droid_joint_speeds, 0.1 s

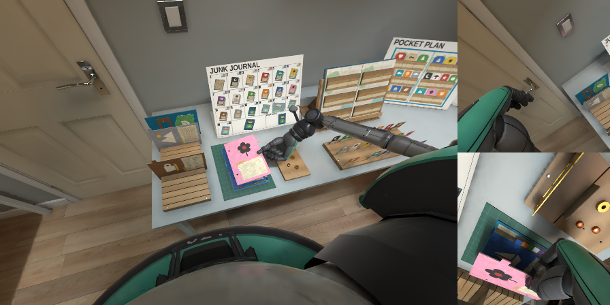R joints 28 63 -52 87 112 -66 94, 396 -228 51, 0 98 -20, -12 -20 -97, 0, tips 15 42 124, 17 54 126, 6 45 63, -10 42 56, -22 41 51. L joints 104 70 -57 115 86 -102 43, 407 274 507, 0 0 -100, -100 0 0, 96, tips 15 12 123, 21 -106 124, 4 -106 125, -13 -107 122, -28 -104 102. Torso joints 357. Base. Head -14 54. Camera 83 -18 577, 54 -14 -83, -25 -97 1

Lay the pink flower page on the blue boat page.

[-0.02, -0.13, -0.04, -0.10, -0.05, 0.05, 0.03, 1.00, 0.000, 0.000, 0.000, 0.000, 0.000, 0.000, 0.000, 0.000, 0.000, 0.000, 0.000, 0.000, 0.000, 0.000, 0.000, 0.00, 0.00, 0.00, 0.00, 0.00, 0.00, 0.00, 0.00, 0.000, 0.000, 0.000, 0.000, 0.000, 0.000, 0.000, 0.000, 0.000, 0.000, 0.000, 0.000, 0.000, 0.000, 0.000, 0.000, 0.000, 0.000, 0.00, 0.00, 0.00]
